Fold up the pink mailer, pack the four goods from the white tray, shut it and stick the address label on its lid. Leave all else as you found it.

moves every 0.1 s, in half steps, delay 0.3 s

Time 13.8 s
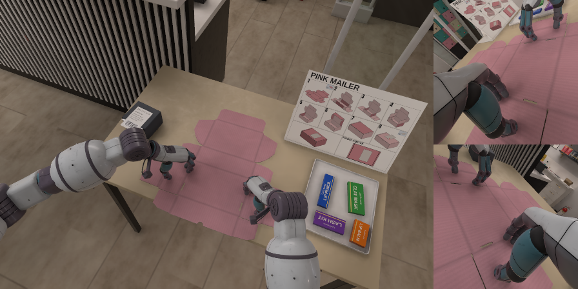C556 R540742352497600501470498595064t523515653i530599655m506600654e554728223 L472742381503600497411501455056t523481653i530406655m506404654e343708330

R498474496t496507500 Lt500504500i500498500m500498500
R500520500t497506500 L501520498i500498500
hold
Rt500502500
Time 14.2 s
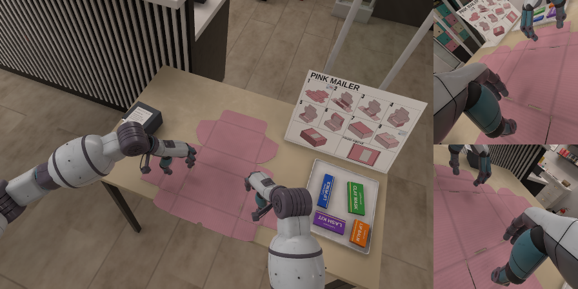C556 R541732352497600502471497596069t524510654i530599655m506600654e557725224 L472733382504600498411503455057t521480653i530403655m506402654e343706331

hold
hold
R498492499 L496490499
R498484499 L494478501502500501500
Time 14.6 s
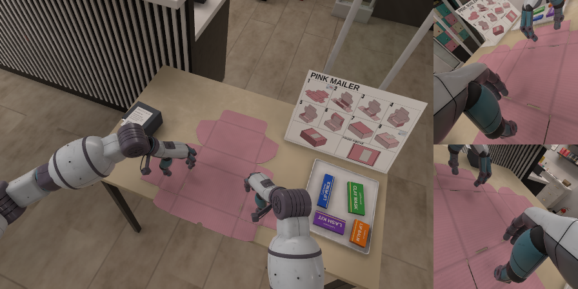C556 R541735352496600502471497596063t521516654i530599655m506600654e556726224 L472735382505600498411503455062t521483653i530401654m506401655e343707331

R500486500 L494478501
hold
hold
hold
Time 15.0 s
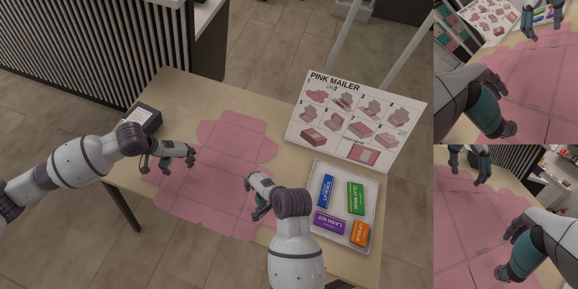C556 R540733352496600502471497596063t521517653i530599655m506600654e557725224 L472733382504600498411503455062t521483653i530401654m506401655e342706331

hold
hold
L500502500
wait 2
Li500498500m500501500
Lt500507502i498491502m500512496
Lt500518501i495483501m501535475
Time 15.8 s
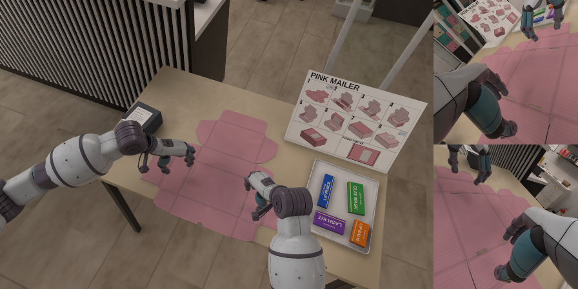C556 R540732352496600502471497596063t521517653i530599655m506600654e557725224 L471732381504600499411503455062t521483653i530401655m506401655e342705331

Lt500523500i493476499m502542451
Lt500522497i494479496m502527453
Lm501511470
Lt500507498m501501486
Lm500501492
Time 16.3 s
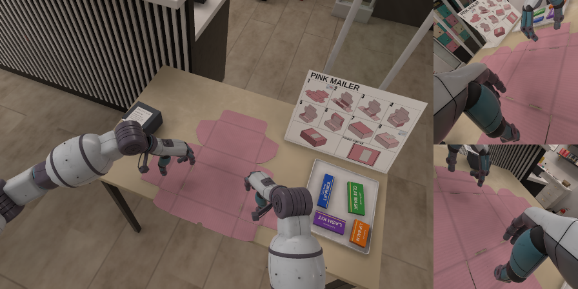C556 R540732352496600502471497596063t521517653i530599655m506600654e557725224 L471732381504600499411503455070t521500654i525382656m507436628e342705331

hold
Ri500501500
Rt500495500i499507501m500490497
Rt500484501i496517501m501473481
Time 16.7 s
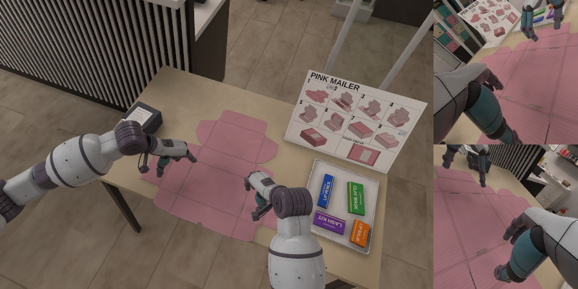C556 R540732352496600502471497596063t521517653i530599655m506600654e557725224 L471732381504600499411503455083t521514652i522375654m508445595e342705331

Rt500476500i493525499m502461459
Rt500476498i493522497m502468446
Rt500485497m502483465
hold
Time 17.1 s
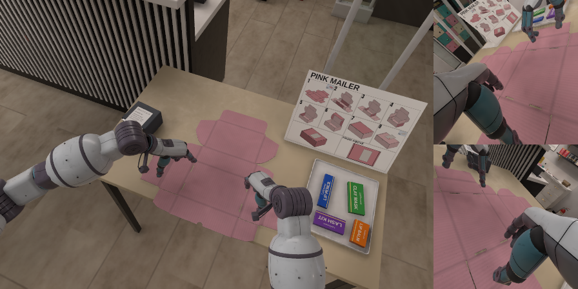C556 R540732352496600502471497596069t521506654i527612656m506579642e557725224 L471732381504600499411503455083t521514652i522375654m508446593e342705331

Rm500499493
hold
Rt500502501i500499500 Lt500497501i499501500
R504502508502494501500t500509501i500496501 L502504508500508500500t500490502i499504501
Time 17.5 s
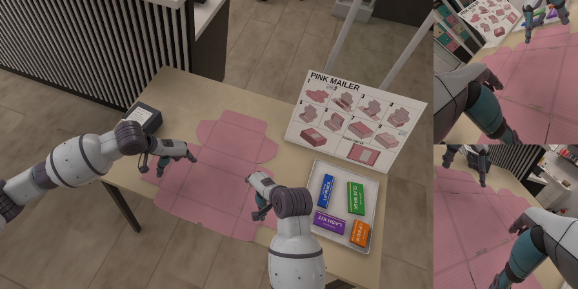C556 R540732352496600502471497596084t521487652i522629653m508554597e557725224 L471732381504600499411503455083t521514652i522375654m508446593e342705331

R511506519502480501500t500513501i500494501 L504506519501518498500t500487502i499507500
R519510529502472501500t500513501i499494500 L506510531499526497500t500487501i500507499
R521512533502468501500t500511500i499494499 L506512535499528497500t500489500i500507499
R521510533502468501500t500511500i500495498 L506512535501530498500t500490499i500507499
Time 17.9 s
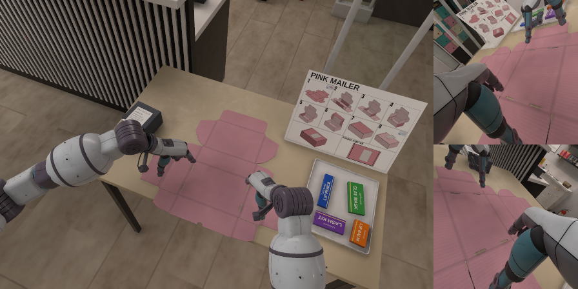C556 R541732353496600503468496595076t521492653i522622655m508554593e557725225 L471732382504600499409503458074t521508653i521381656m508446593e343705332

R521508533502468501500t500510499 L504510534501530498500t500491500i500508500
R519508532503468502500t500510494i500496499 L505510532501528498500t500491496i500510495
R521510533503468502500t502511487i500493500 L507510533499528497500t501490490i501510490
R522510532503468499500t503510484i500490496 L506510535501528498500t502490485i502510485
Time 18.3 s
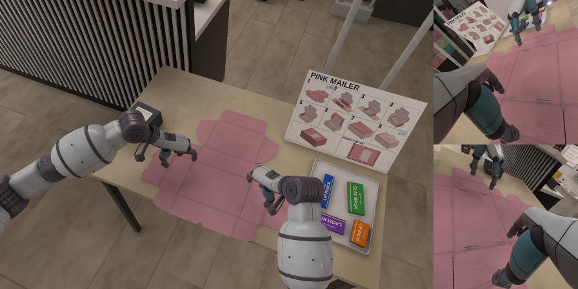C556 R545735359495600502447495585056t521507653i521612655m508554593e558721232 L473734389505600499403505478054t521493653i521390655m508446593e346703334

R522510532503468499500t502505489i501490490 L506512535501530498500t502492485i501504492
R519510532502468501500t501503492i502490485 L505510532502530497500t502496490i502503492
R521510533502468501500i501496492 L504510534501528498500i501502494
R519510532503468499500i502496492 L504510534501528498500t500499498i501502495
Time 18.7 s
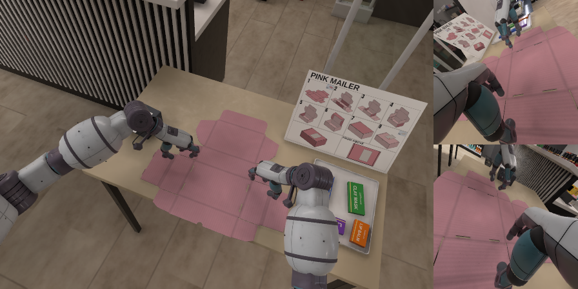C556 R549737366494600503429493571036t524521639i522602652m508554593e558716241 L474736396506600498400506498034t523480641i523405642m508446593e352702337

R519510532503468499500t500502499i500500501 L506510535501528498500t500500499
R522510532503468499500t500505499i500496501m500500498 L507514533501528498500t501500499
R521508533501468498500t500500501i500500498m501500500 L506510535501528498500t500500499
R518506524501476498500t500501502i501496497m500500499 L504508527502522501500t499500500
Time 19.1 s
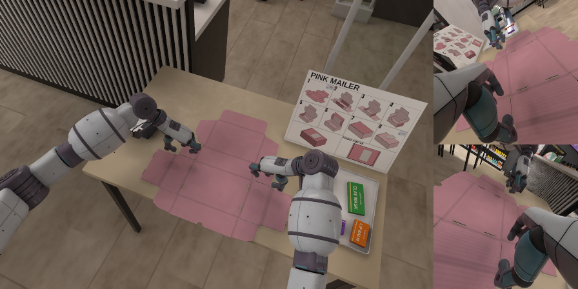C556 R553739372492600503415491552030t524523633i524594639m508554593e557709253 L475739403508600497402508518029t524476634i524407635m508446593e361700340

R507502512t500504502i501494497m500500496
Rt500498500i500501498m500500501 L499500502502502501500
Rt500499500i500501500m500500502
Rt501502498i501498497m500500499
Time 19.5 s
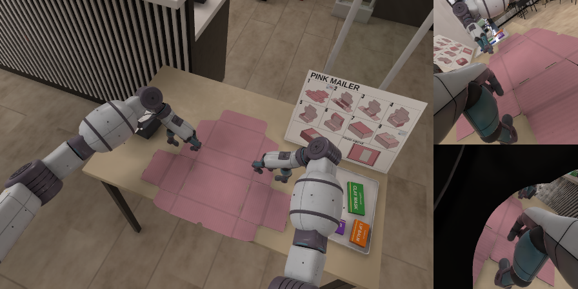C556 R557740378491600503407491535027t524526634i524591638m509554592e555700266 L476741409508600496407509535029t524476633i524407635m508446593e371696344

Rt500498499i500502499m500500501
L502502501
hold
Ri500501500 L502500501
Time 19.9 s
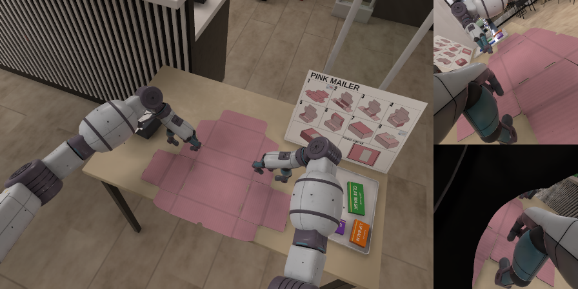C556 R557740378492600503407491535024t524527634i525589636m509554591e554699267 L475740408508600497407509535029t524476633i524407635m508446593e372696344

R500498500
hold
hold
R500504500 L500504500
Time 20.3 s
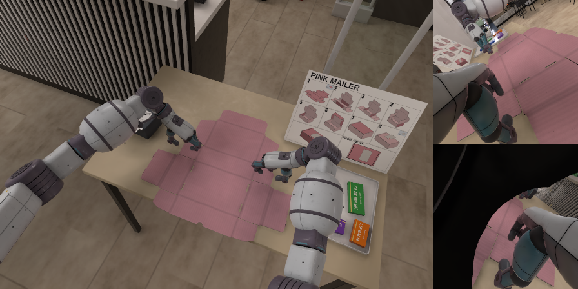C556 R557740378492600503407491535029t524524633i524593636m509554593e554699267 L476741409508600497407509535029t524476633i524407635m508446593e372696344

R498518499 L502518501
R498534499499502502500 L504532501500502500500
R497538501 L506536499
R496530502 L506528499
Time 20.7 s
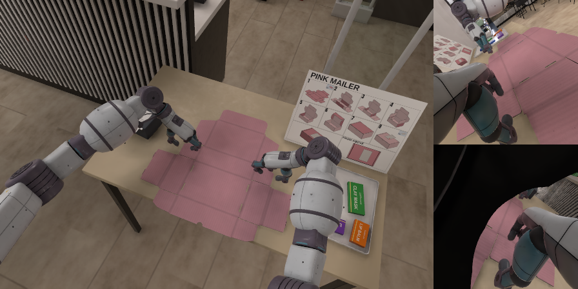C556 R557741378492600503407491535029t524524633i525593636m509554593e554700267 L476742409508600497407509535029t524476633i524407635m508446593e372696344

R485516504 L513516494
R476504508 L524504489e511498502
R479490506 L521492490
R488478507 L513478494t501499500
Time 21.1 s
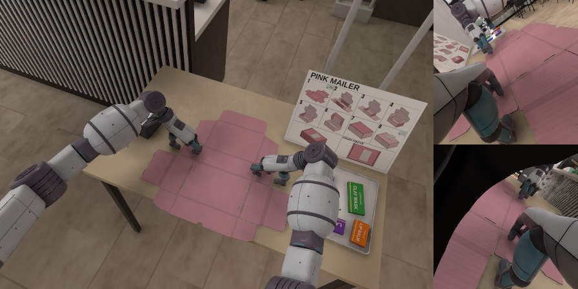C556 R556747378491600503407491536029t524524633i525593636m509554593e553701267 L477747409508600497407509536029t524476633i524407635m508446593e374698343

R488464507t500503499 L515462496
R480452508t499504498 L520450492t500496498
R470448509t499505498 L529448486t499495497
R462452513t499506497 L538452482t499494497
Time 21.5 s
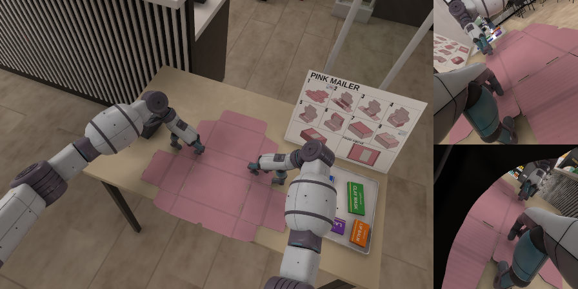C556 R554745379492600502407491536033t525520635i525593636m509554593e552702267 L479745408507600497407508536033t525480635i524407635m508446593e375697344

R453462519t500506497 L548460482t500494497
R448476521t500505497 L554474481497500498500t500494497
R451496520502498508500 L551496481494500491500t500496499
R459514518505500518500 L544516484492500483500
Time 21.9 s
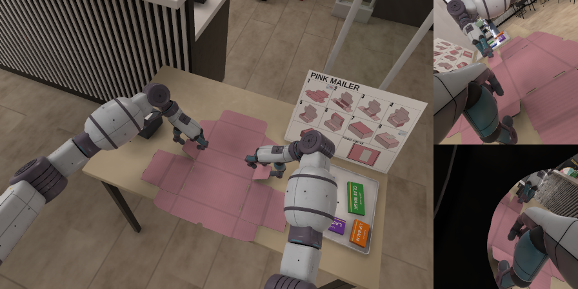C556 R549733380492600503407492536030t524523634i525593636m509554593e553700268 L483734406507600498407508536030t524477633i524407635m508446593e376694345

R462522518510500528500t501499502 L540524486489500473500t501501502
R462526518513500535500 L540528486486500467500t501504505
R463532519512500539500t502494504 L538532489484500463500t503508506
R469528518514500540500t502494505 L537522491483500460500t501506504e513546473
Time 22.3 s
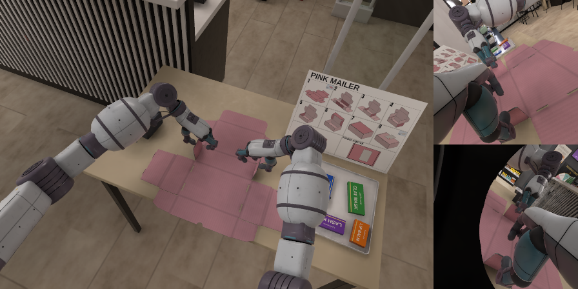C556 R540730383486599506408485536024t523529629i525593636m509554593e550701271 L493730402515599495408516535022t523469628i524407635m508446593e381694345

R472510513517500540500t501496503 L529512488485500461500
R472518506516500537500t500497503 L522518486485500461500t500502501
R477526506514500536500t500498501 L519526489487500462500
R483532508512500532500 L518530495488500468500
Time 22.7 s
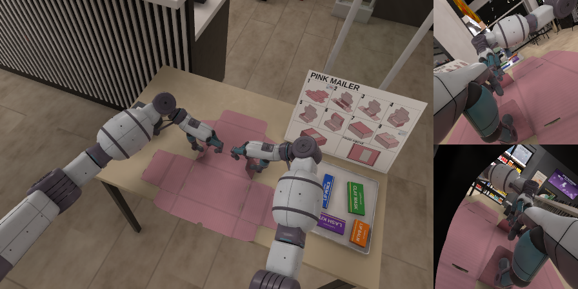C556 R531734388458589516417455532029t525524634i525593636m509554593e543708271 L502734399541590483416544532030t524477635i524407635m508446593e384705339

R491524506507500522500 L511524498492500480500
Rt499500499
Rt499501499 L504510498t499499499
R500506500498500499500t499501499 L503506499500500500500
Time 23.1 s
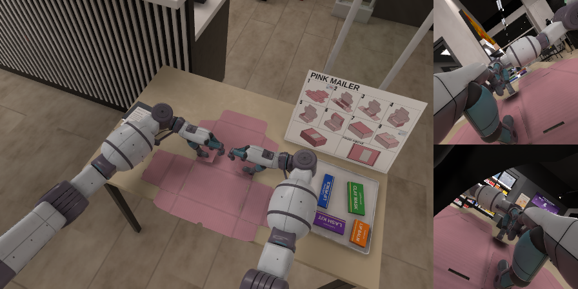C556 R527738389441577522428437528031t525522635i525593636m509554593e538711272 L506738398558578477427563528031t525478635i524407635m508446593e389711334

R511484498494500487500t500502499 L492484504504500512500t500499499
R527460492489500473500 L477460509509500526500t500499499
R542438484487500465500t500501499 L460438517514500533500
R547440476486500464500 L448442516514500536500
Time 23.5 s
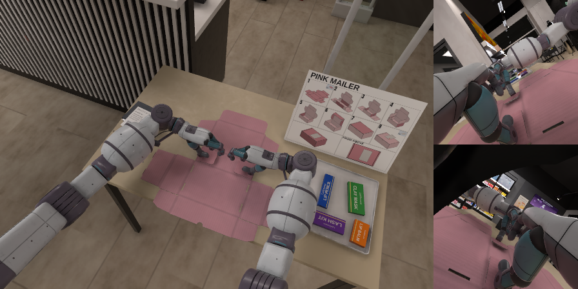C556 R527737389443579521426439529030t524523634i525593636m509554593e538711272 L505737397556580478426560529030t524477634i524407635m508446593e388711334

R549452470486500464500e553464482 L443452513514500536500e452442536
R549464463486500464500 L440464503513500535500e448448531
R538486436488500471500 L431484478510500528500
R525504408492500480500 L422504448507500522500
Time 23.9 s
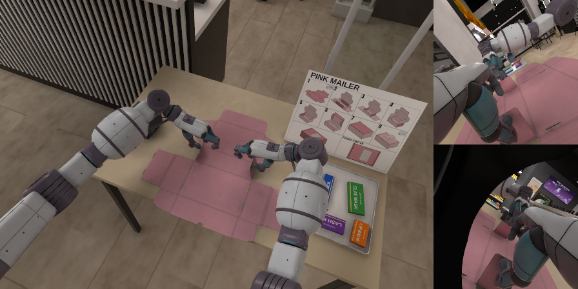C556 R536727385462591514415459533029t524524633i525593636m509554593e545707270 L496728401538591486415540533029t524476633i524407635m508446593e382704340

R513516391493500486500 L417518426505500518500
R505518388494500487500 L420520418504500515500
R495528389495498489500 L427528415502502511500
R487538390494498491500 L433536412501502510500e410516466
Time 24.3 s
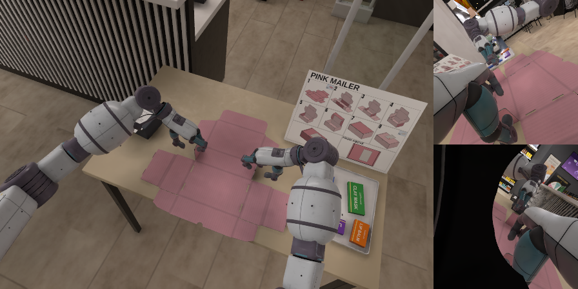C556 R544726368482598507409480536029t524524633i525593636m509554593e557708255 L479726393518598493408519535029t524476633i524407635m508446593e362700341

R480542393 L443540409500502507500e415514462
R476542395495500497500 L447542407501500506500e420514458
R473544396497500498500 L449544406499500504500e425514455
R473542403497498498500 L453542411499500504500e433510460
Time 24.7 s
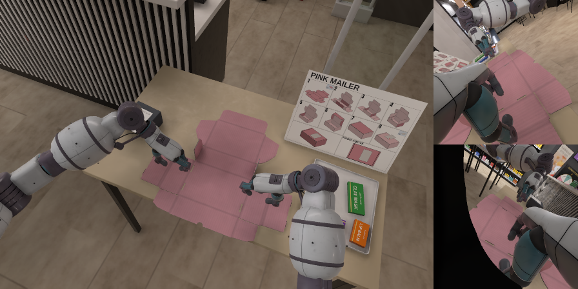C556 R543731348489599505407488536029t524524633i525593636m509554593e561715239 L467732378511599496407512535029t524476633i524407635m508446593e347702336

R484528437 L470528444498502503500
R494512477497500501500 L488512478
hold
hold
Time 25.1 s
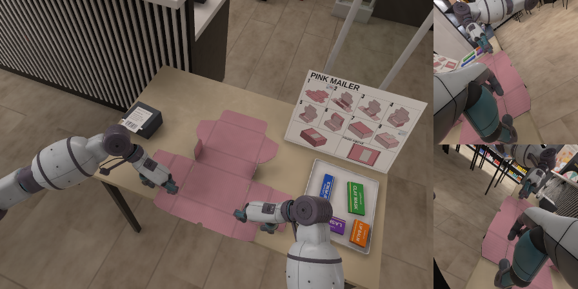C556 R538739328492600504407491536029t524524633i525593636m509554593e563721218 L457740359508600497407509535029t524476633i524407635m508446593e331705327

hold
R499518497 L505516496
R499536497 L506534494
R498542499 L508540496
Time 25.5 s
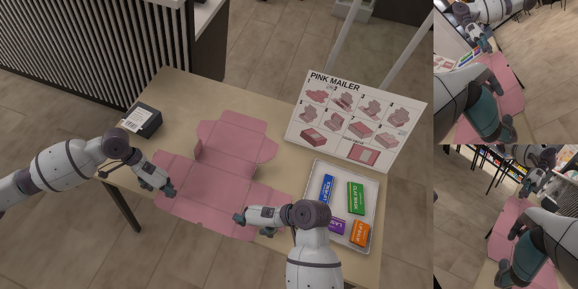C556 R538740327492600503407491536029t524524633i525593636m509554593e563722215 L456741359508600496407509536029t524476633i524407635m508446593e330705326

R496530502 L506528499
R486516507 L515514496
R476504511 L524504489
R480490508t500499501 L521490490t500500501
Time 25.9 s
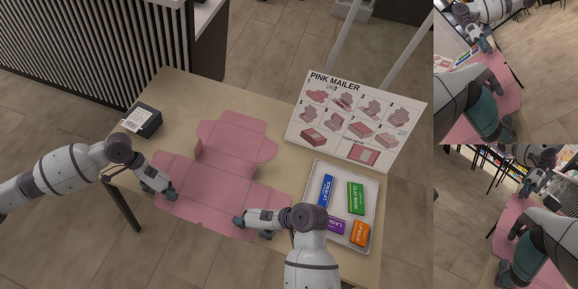C556 R538746327491600502407491536029t524524633i525593636m509554593e562724214 L457746358508600496407509536029t524476633i524407635m508446593e330707325

R488478507 L513478494
R487464506t500503499 L515464496
R481452507t499505498 L519452493t499495498
R472450510502498501500t499506497 L528450487t498494497
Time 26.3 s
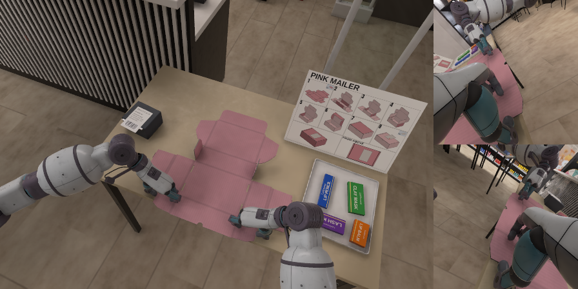C556 R535746328492600502407492536033t525520635i525593635m509554593e560724215 L460746357507600496407508536033t525480635i524407635m508446593e333708325

R462454513 L537452484t498493496
R453464517t499507496 L547460481t498493496
R448476521 L552474479499500497500
R451498520502500511500t500504499 L550496483496500492500t500496498
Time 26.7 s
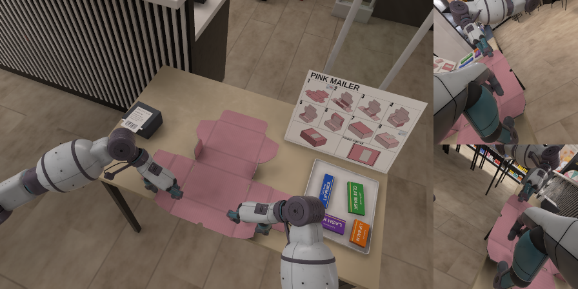C556 R532736329492600503407492536033t525520635i525593635m509554593e562722218 L463736356507600497407508536033t525480635i524407635m508446593e334706328

R456516519505500518500 L545514487492500483500t500499500
R462524518508500527500 L542522487489500473500t500501502
R461528519512500537500t501496504 L542526487486502467500t500504505
R466532518514500540500t501492505 L538530489484502463500t501508506
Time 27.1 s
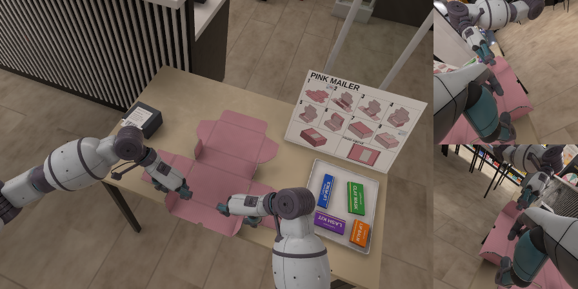C556 R523730332489599504407489536024t523529629i525593635m509554593e560722223 L472730352510599496407511535024t523471629i524407635m508446593e341706331

R470520516516500542500t501494504 L535520490483500460500t501506504
R472514510515500539500t500496503 L528514487483498460500t501504502
R472520506515500539500t500497503 L524522485485500461500e506556444
R477526506514500536500t500498501 L521528490487500462500
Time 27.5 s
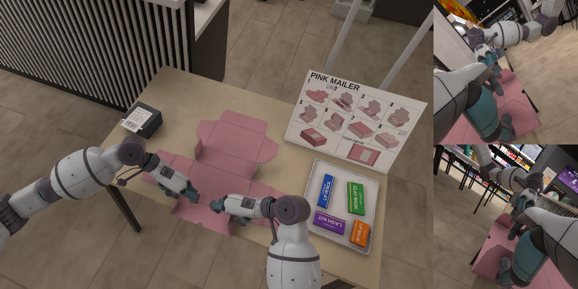C556 R515734336467594512413465534028t524525632i525593635m509554593e552730221 L481734350532594487413534534028t524475633i524407635m508446593e343715324

R483530508512500532500 L518530495489498466500
R489522505508500520500 L509522497493498478500
L504510498
R496512502t500501499
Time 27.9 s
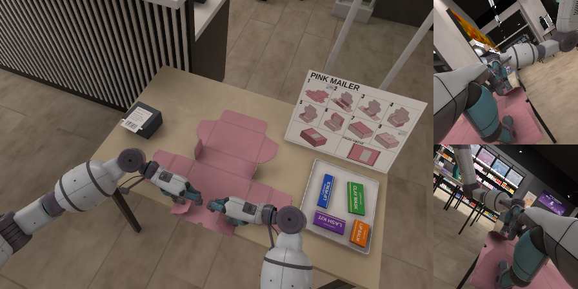C556 R508738338442579521426439528031t524522635i525593635m509554593e540740218 L487737347557579478426561529031t524478635i524407635m508446593e345729311

R499508502499500502500 L503506499497500501500t500499499
R508486498495500489500t501502499 L491486503502500511500
R522460493489500476500 L478464507507500522500t501499499
R539440485486500467500 L464444514512500529500
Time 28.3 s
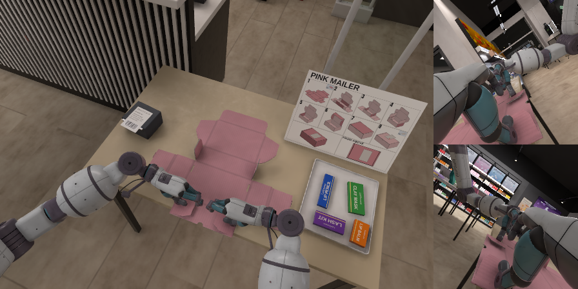C556 R508738338441578523427437527031t524522634i525593635m509554593e539740218 L487737347559578478427563528031t524478634i524407635m508446593e345729310

R547444481486500464500 L457448514512502532500
R549452484486500464500 L451452520514500533500
R543460497486502467500 L449460526512500532500
R526474522484512473500 L443472542510500528500
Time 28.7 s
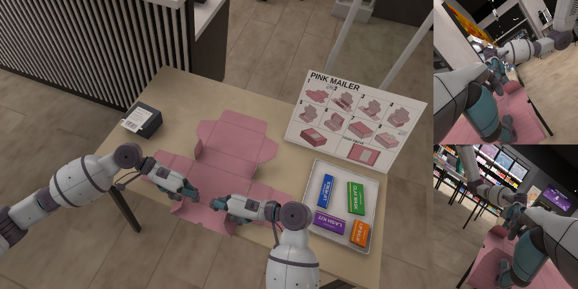C556 R515729335459590515416456532029t524524634i525593635m509554593e551732220 L480729349543589483417546532030t525477633i524407635m508446593e340718320

R507490548484524480500 L441486557508502524500
R491502568485530483500 L438500572507500519500e482456524
R480506580485532483500 L441510578504500515500e485462519
R477506585487532484500 L441518581504500515500
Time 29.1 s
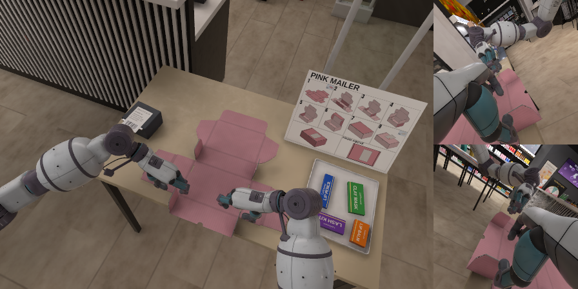C556 R522724337477597508412475540029t524524634i525593635m509554593e558724224 L470724355526596490410528534030t525477633i524407635m508446593e336709326

R477510585487532484500e474490572 L444524580504500512500
R480524578488530485500 L449536577504500512500
R481542564492526487500 L452550572505500511500
R488570540496516492500 L457560568504500508500
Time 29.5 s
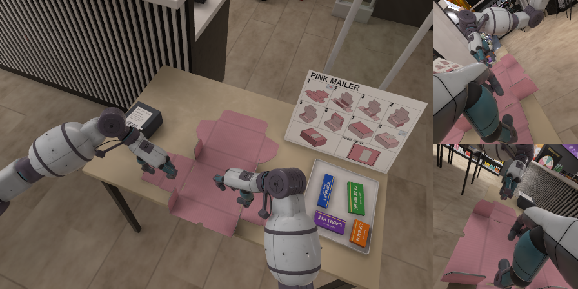C556 R519725352489599501421490560029t524524634i525593635m509554593e557720237 L457726371516599493408517535030t525477633i524407635m508446593e333701330

R495590518 L462560564504500508500
R501568503 L478540541
R501530498
L500500500
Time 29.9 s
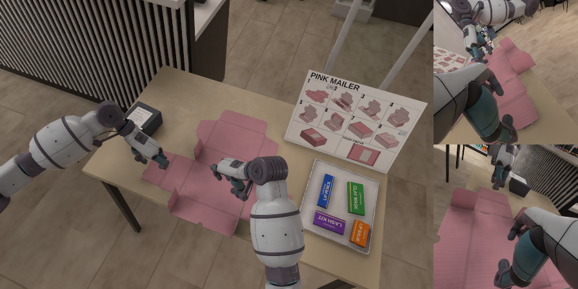C556 R516738364496600495430500572029t524524634i525593635m509554593e550722246 L446738387509599495407510536030t525477633i524407635m508446593e334700332

hold
hold
R499502502
hold
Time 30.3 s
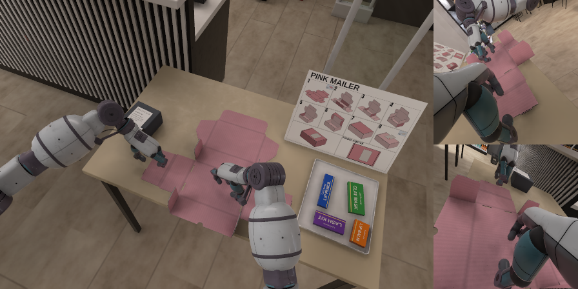C556 R516741364496600496430500572029t524524634i525593635m509554593e550723244 L445740389508600496407509536030t525477633i524407635m508446593e335700332

R499502502
hold
hold
R499518504 L499500502
R500536507 L499504504500498500500
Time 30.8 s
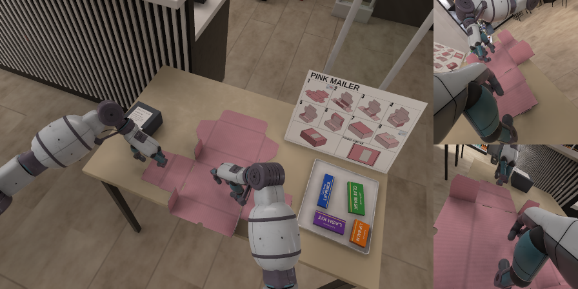C556 R516742364496600496430500572029t524524634i525593635m509554593e549723244 L445740389508600497407509536030t525477633i524407635m508446593e335700332

R499542504 L501520503
R500530500 L500536500
R501522498 L502540497
R501526498 L507534497
L519520496
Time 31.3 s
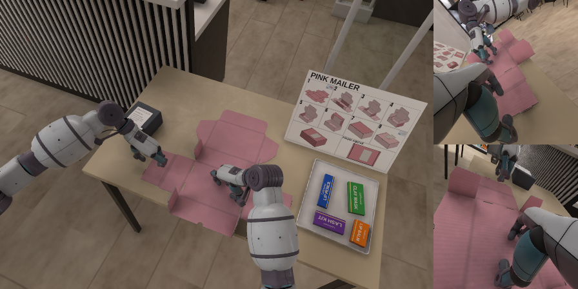C556 R516747365496600496430500572029t524524634i525592635m509554593e548724244 L445741390508600497407509535030t525477633i524407635m508446593e335701332

Rt499499501 L526510493
Ri499500502 L522508496t499500501
L513504499
Rt499499502i499500503 L510492499
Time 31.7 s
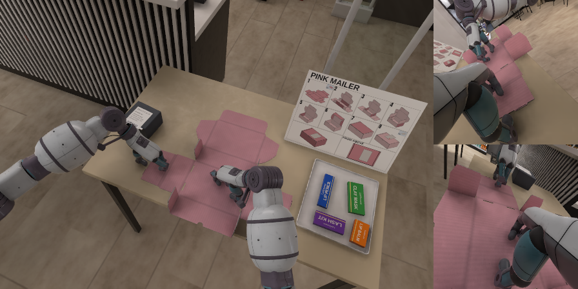C556 R516747365495600497430499572029t524524633i525593634m509554593e548725244 L446747389508600497407509535029t525476633i524407635m508446593e337703330

L510478499t499498500e497488508
L513468499t499497499
Ri499500503 L514464497
L518466498t499496497
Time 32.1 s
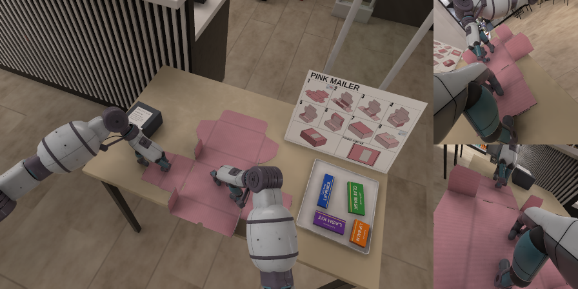C556 R516747365495600497430499572029t524524633i525593634m509554593e548725244 L448747388508600497407508535031t524478635i524407635m508446593e338703331

Rt499500502i499501503 L521466497t499495497
Ri499501503 L525466495
L526468493t499496497
Rt500499502 L530476491
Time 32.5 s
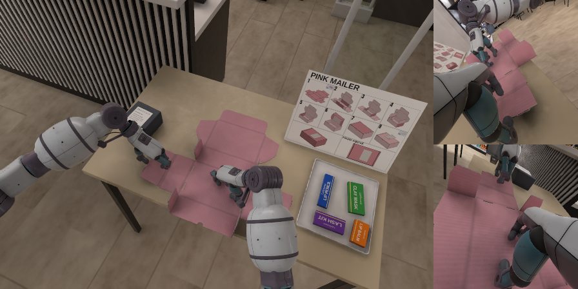C556 R516747365495600497430499572029t524523633i525592635m509554593e548725244 L449739388508600497407509535031t525478635i524407635m508446593e338700333

Ri499501503 L533484491
L537488491
Ri499502503 L541494489t499499500
L539508488t499500501
